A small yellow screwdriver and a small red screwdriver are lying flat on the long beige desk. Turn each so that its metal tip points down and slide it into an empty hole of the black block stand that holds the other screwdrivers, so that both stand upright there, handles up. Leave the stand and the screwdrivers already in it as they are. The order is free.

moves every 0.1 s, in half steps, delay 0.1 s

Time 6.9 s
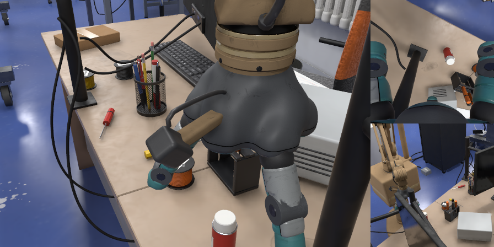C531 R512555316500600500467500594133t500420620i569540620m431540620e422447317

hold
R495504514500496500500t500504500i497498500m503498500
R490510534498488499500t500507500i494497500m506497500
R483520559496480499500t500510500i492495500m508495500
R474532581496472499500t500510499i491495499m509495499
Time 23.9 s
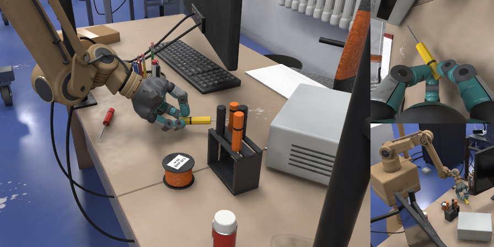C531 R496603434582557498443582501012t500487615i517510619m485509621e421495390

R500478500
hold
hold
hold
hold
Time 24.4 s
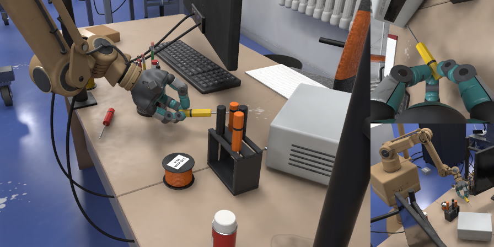C531 R496599434582557498443582501012t500487615i517510619m485509621e420490388

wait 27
R503476495503500503500
R509450487507500511500
R521430471515504519500
R533418460526506528500
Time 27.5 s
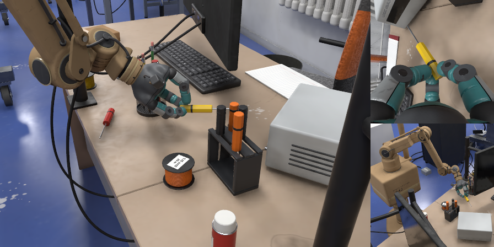C531 R497594433580560499440580503012t500487615i517510619m485509621e420484385

R540416450532510535500
R542418447535514538500
R541422445534516541500
R541426443535516544500
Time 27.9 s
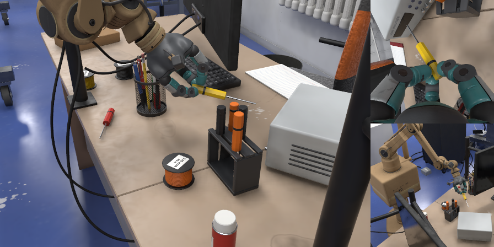C531 R505577423563578508423559524012t500487615i517510619m485509621e422465368

R540432442533516547500
R540434440530516550500
R537438438526514551500
R535442437525512553500
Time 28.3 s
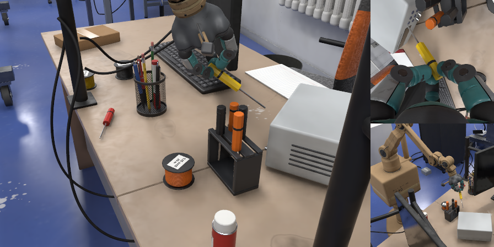C531 R514562411534592522413521545012t500487615i517510619m485509621e423455351

R534442435523510556500
R537442436521506556500
R541442437519506557500
R544446440518506557500
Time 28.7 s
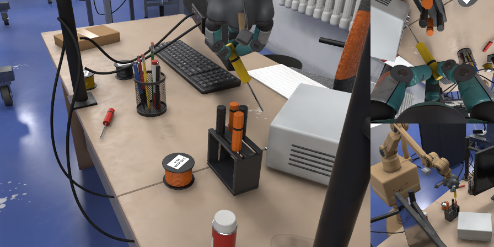C531 R522549398497593536417478551012t500487615i517510619m485509621e431457341

R544468440517502555500
R541500445514500550500
R526544466509498533500
R510578485504498515500
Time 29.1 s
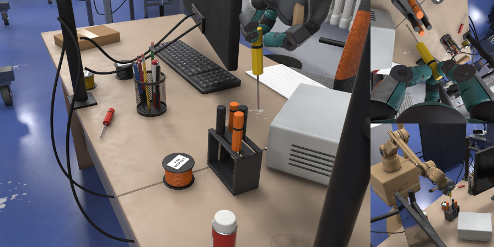C531 R531541385463580547435442549012t500487615i517510619m485509621e448474336

R501574496
R499552498
R500534500500500500500
R498520501
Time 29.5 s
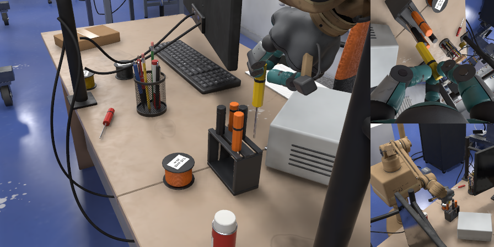C531 R532555383457577548439436547012t500487615i517510619m485509621e454485335

R498510501
hold
hold
R500498500
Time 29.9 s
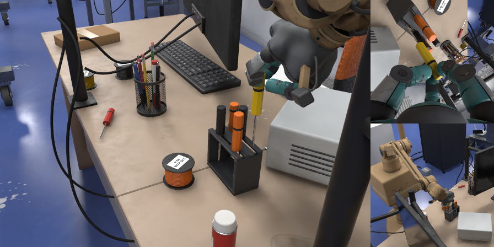C531 R532559383457577548439436547012t500487615i517510619m485509621e454486335

hold
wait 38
R500502500502498501500
R499504498504496501500
R499506498
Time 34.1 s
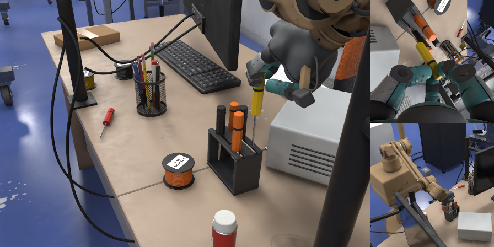C531 R532559383456576548439436546012t500487615i517510619m485509621e455487335

R498506499
R498506501
R500508500
R500512500
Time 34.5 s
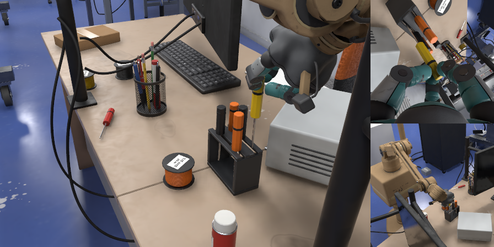C531 R532560383456576549438435545012t500487615i517510619m485509621e455488335

R500516500
R500522500
R500528500
R499532498
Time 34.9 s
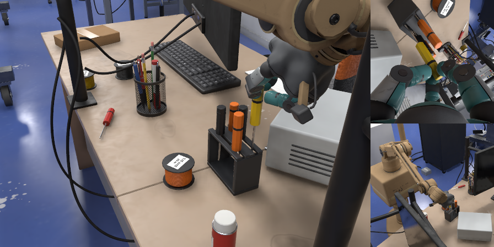C531 R532565383456576549438435545012t500487615i517510619m485509621e456490335

R498534499
R498536501
R500536500
R500528500
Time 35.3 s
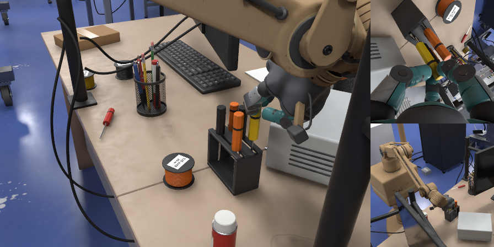C531 R532573383456575549438435545012t500487615i517510619m485509621e457494336

R500516500
R500510500
R500506500
hold
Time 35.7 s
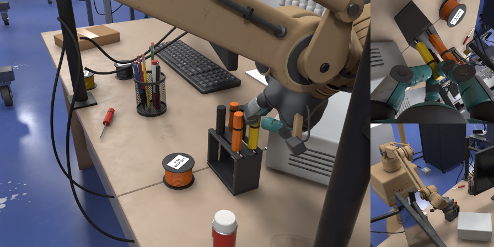C531 R532577383456576549438435545012t500487615i517510619m485509621e458497336

R498500499
hold
hold
hold
R500498500t500499500i491495493m510494492
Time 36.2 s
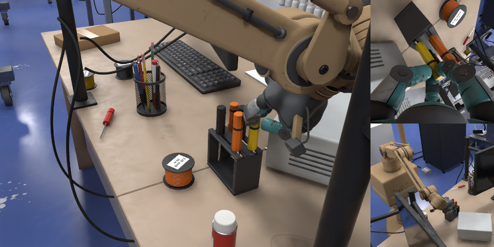C531 R532577383456576549438435545012t500487615i517510619m485509621e458497336

Rt500496502i495497496m505497495
Rt500492503i500500499m498501497
Rt500491504i503502501m495503499
Rt500493503m495503499
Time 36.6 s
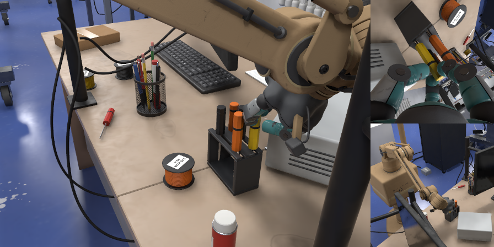C531 R532577383456576549438435545018t500482617i518510619m483510620e458497336

hold
Rm498501500
hold
hold
R499492498
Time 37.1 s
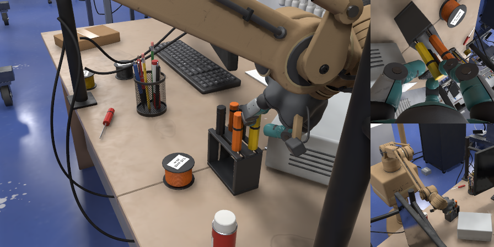C531 R532577383456576549438435545025t500477620i520511620m480512619e458497336

R501484498
R503476495
R507468494
R510454489501502502500
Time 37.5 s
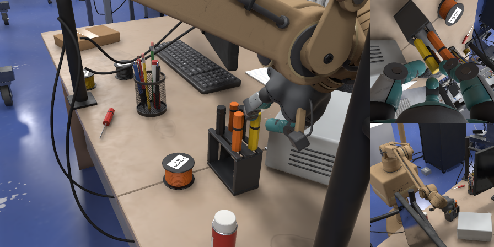C531 R533573382456576549438435545026t500477620i520512620m480512619e458496336

R509444487497506503500
R487448499485516504500
R460460521472526503500
R431490550466532503500
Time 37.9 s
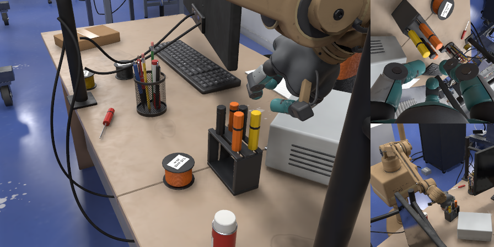C531 R532562382458578546444438555026t500477620i520512620m480512619e456489335

R411518570465534501500
R405532577467532501500
R402536576468532498500
R400538575470532498500
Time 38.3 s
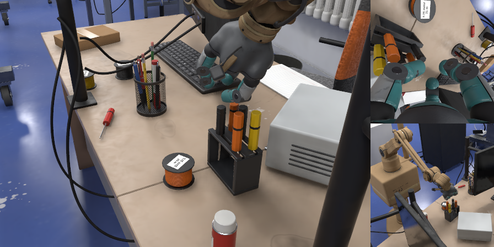C531 R513567396468589534462455581026t500477620i520512620m480512619e444472343

R399538573472532497500
R399538571473536499500
R398538569475540499500
R399534571477542498500
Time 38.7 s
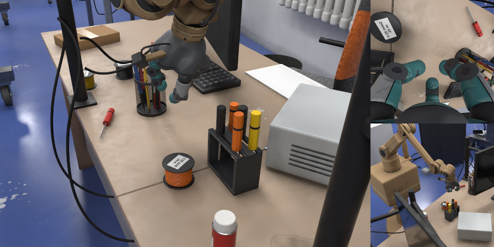C531 R490575412478595522485475596026t500477620i520512620m480512619e433464354

R400530575477546498500
R403524580478546496500
R407520585479546493500
R412520590481546491500
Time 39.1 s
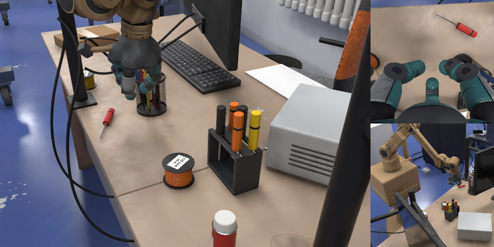C531 R469582428487599511518491598026t500477620i520512620m480512619e422463365

R417526591484544488500
R427542584487538489500
R442556569489532490500
R466558542494520493500
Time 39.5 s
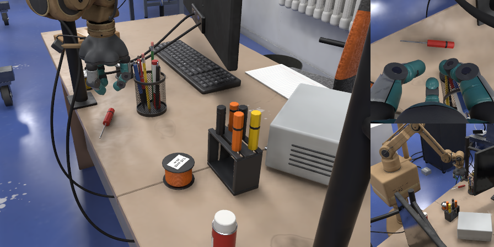C531 R451590447498600502547500588026t500477620i520512620m480512619e412468379

R482550519499508496500
R495528503500504500500
hold
hold
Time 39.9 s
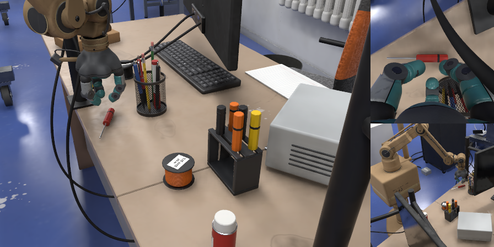C531 R448599451500600500553500585026t500477620i520512620m480512619e411476386

hold
hold
R500516500t500498500i501501500m499501500
R500534500t500495500i505503500m496502500
R500542500t500492500i507504500m493504500
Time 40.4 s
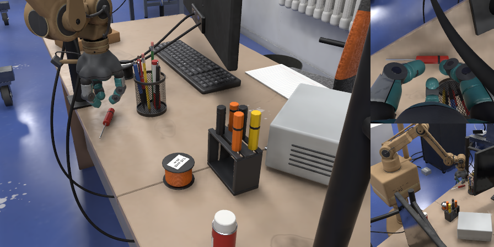C531 R448601451500600500553500585027t500476620i520512620m479512619e412477386

R499542498t500493500i507504500m493504500
R499534498t500495500
R500524500
R500516500
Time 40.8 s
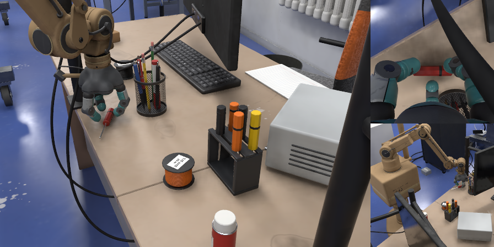C531 R448609451500600500553500585042t500468620i527516620m473516619e413484389

R500510500
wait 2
R499500498
hold
Rt500502500i498499500m501499500
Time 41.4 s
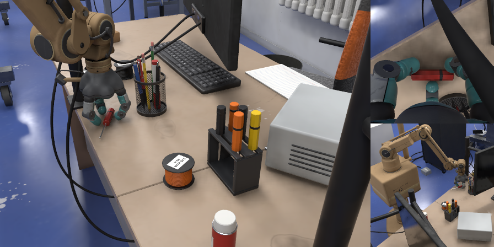C531 R448611451500600500553500585044t500468620i528516620m472516619e414486390

Rt500505500i495497500m504498500
Rt500508500i492495500m507496500
Rt500510500i490494501m509495500
Rt500511500i490494502m511494503
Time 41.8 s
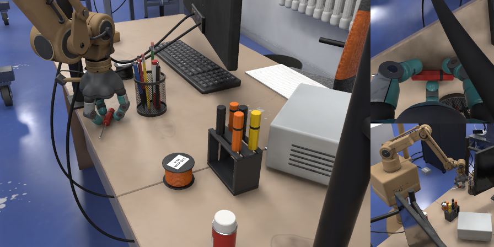C531 R448611451500600500553500585033t500473620i523513620m476514620e414486390

Rt500506500i493496502m507496503
Rt500501499i494497500m505497499
Rt500503497i492495494m507496492
Rt500506495i487493490m512493487
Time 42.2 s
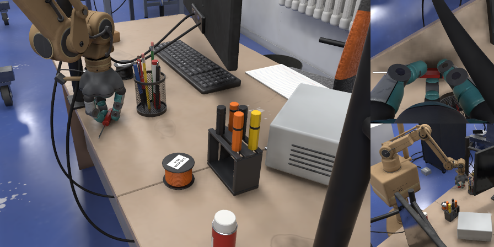C531 R448611451500600500553500585022t500480620i517510624m480512625e414485390

Rt500508495i486492488m515492486
hold
hold
R500494500i491495493
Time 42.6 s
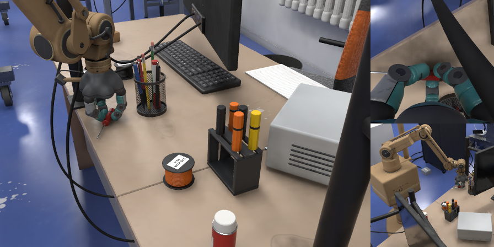C531 R448611451500600500553500585014t500484616i512507619m480512621e414486390

R500486500
R500476500
R500470500
R499472498
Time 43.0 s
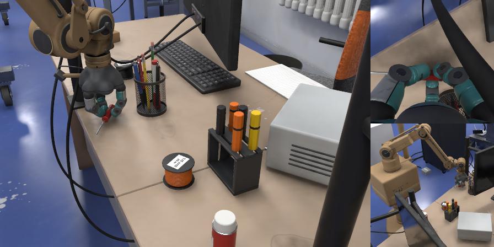C531 R448608451500600500553500585014t500485616i511507619m480512621e413484389

R499478498
R500486500
hold
hold
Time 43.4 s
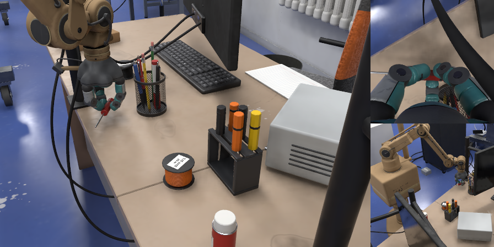C531 R448604451500600500553500585014t500485616i511507619m480512621e412480388

hold
R510488483495486497500
R526480464488468495500
R549486443489446499500
R569496432495426505500
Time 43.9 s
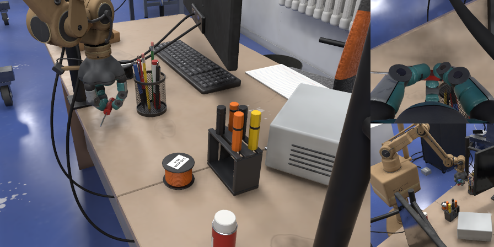C531 R451602447502600496543503590014t500485616i511507619m480512621e413478386

R586498433505416509500
R593496444511414511500
R597498451508410506500
R596504456504410499500
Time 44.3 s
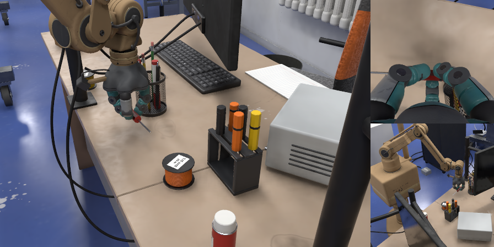C531 R468601434498600499484501599014t500485616i511507619m480512621e423477379

R580520466503426495500
R558534476501446496500
R532538487499470496500
R509532495499490498500
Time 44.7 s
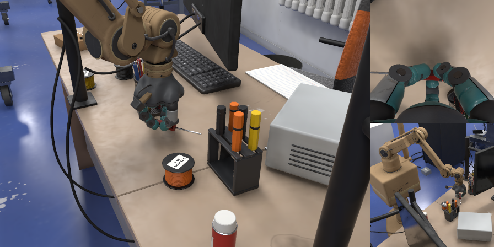C531 R486605426499600500435499576014t500485616i511507619m480512621e432483374

R499522498
R499514498
R500506500
hold
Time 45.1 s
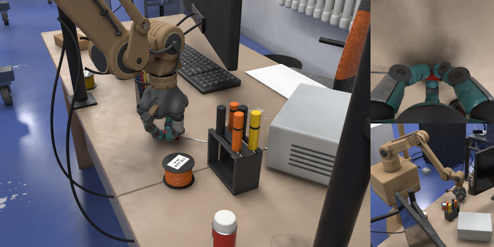C531 R487611426500600500431500573014t500485616i511507619m480512621e434488375

hold
hold
Rt500501499i494496495m513492490
Rt500494501i503502498m505497494
Rt500486503i513508501m496502498
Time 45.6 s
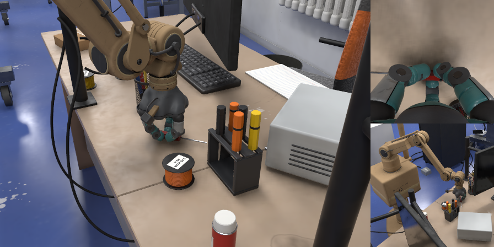C531 R487611426500600500431500573014t500485616i511507619m479512621e434488375

Rt500484504i516509502m493504499
Rt500485503i516509502m491505501
Rt500493501i509505501m494504501
hold
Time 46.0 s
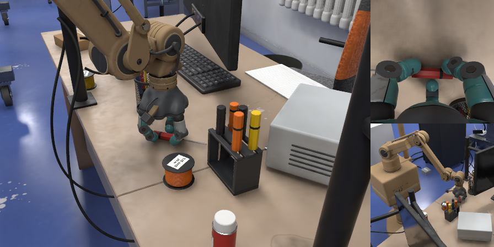C531 R487611426500600500431500573041t500468620i526515619m474515620e434488375

hold
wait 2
R500494500t500504500i497498500m504498500
R500484500t500505500i496497500m505497500
R498470499499498498500t500505500i495497500
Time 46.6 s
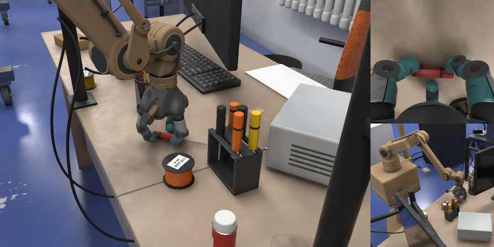C531 R487611426500600500431500573044t500468620i528516620m472516620e434487375

R494458500498496494500t500505500i495497500m505497500
R482454501490488480500t500505498i493496497m507496497
R466460505481476462500t500501500i499499500m502499500
R455480508474468449500t500503499i496498498m504498498
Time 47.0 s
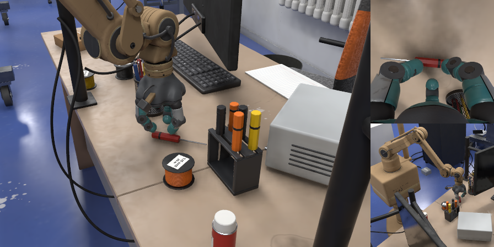C531 R486603426507600497428507569031t500474619i522513619m478513620e430480375

R453496511466466443500t500506497i492495495m508495495
R461492523464470441500t500501500i499500500m501500500
R470482533462476442500t500498501i503502502m497502502
R475480530458476445500
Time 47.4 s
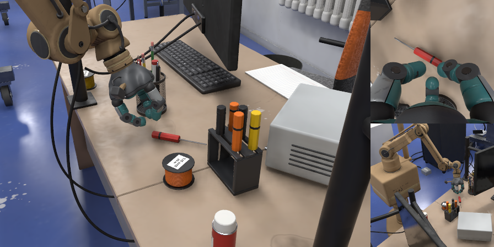C531 R477600428548586483426550545020t500478618i517510617m483510617e416478384

R479488520458476451500
R498510507473486468500
R514530496488496485500
R515526494
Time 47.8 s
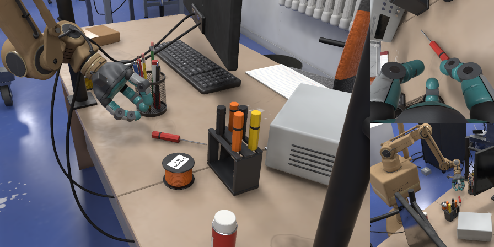C531 R473598433576559473443580518028t500475619i521512619m479512620e408488394

hold
hold
hold
R509510494
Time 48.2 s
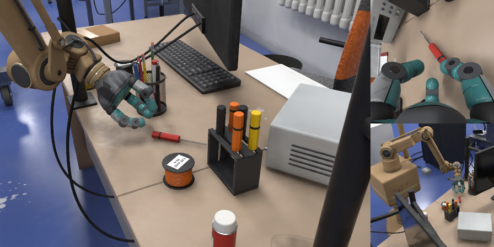C531 R475601432577557472445582517029t500475619i522512619m479512620e409492395

R518522489502502499500
R522528488504504499500
R518530489
R514526492502502499500
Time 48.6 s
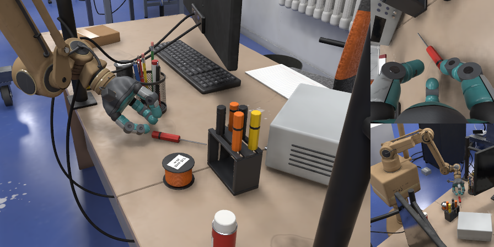C531 R478605430577557472446582519029t500475619i522512620m479512620e412496396

R509520494
R503514497
R502510499
R500504500
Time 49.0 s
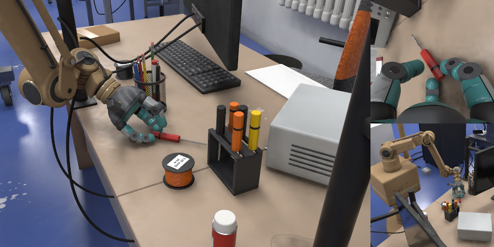C531 R481610429577557472446582520029t500475619i522512620m479512620e414500396

hold
hold
Rt500503500i497498500m503498500
Rt500504501i496497502m505497503
Rt500504500i495497503m506497503
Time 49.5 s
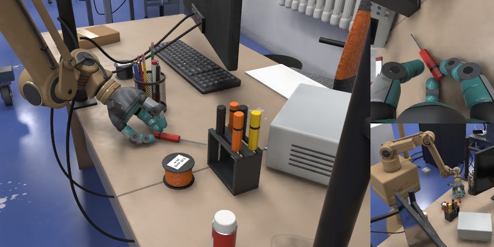C531 R481610429577557472446582520027t500476619i521512619m479512620e414500396

Rt500505500i494496502m506497501
hold
Rt500502498i495497495m504497496
Rt500504497i492496492m509495493
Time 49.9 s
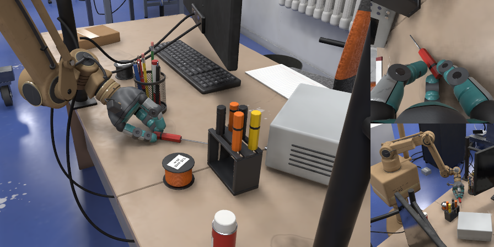C531 R480610429577557472446582520017t500481620i516509623m484509623e414500396

Rt500505496i489493489m513493490
Rm512493491
hold
Ri489494492
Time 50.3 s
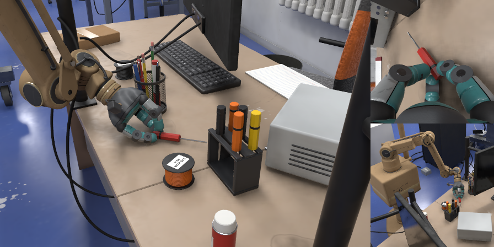C531 R481611429577557472446582520013t500486616i516509621m484509621e414501396

hold
hold
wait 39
R500492500
R500482500
